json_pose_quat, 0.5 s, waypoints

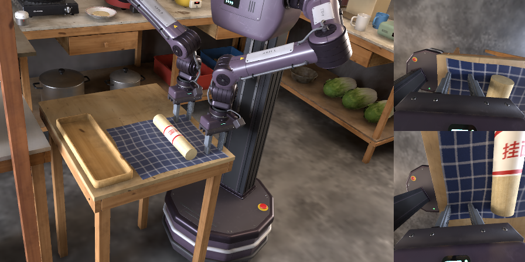R 316 -48 18, 0 0 -100, 94 -35 0, 42. L 384 141 16, 1 0 -100, 94 -35 1, 40. Camera 1340 706 774, -70 -47 -54, -61 78 12
{"right": {"position": [0.316, -0.048, 0.018], "rotation": [0.002, -0.822, -0.570, 0.000], "gripper": 0.042}, "left": {"position": [0.384, 0.141, 0.016], "rotation": [0.002, 0.821, 0.571, 0.004], "gripper": 0.040}}

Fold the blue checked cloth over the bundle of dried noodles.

{"right": {"position": [0.315, -0.047, 0.013], "gripper": 0.045}, "left": {"position": [0.384, 0.141, 0.012]}}
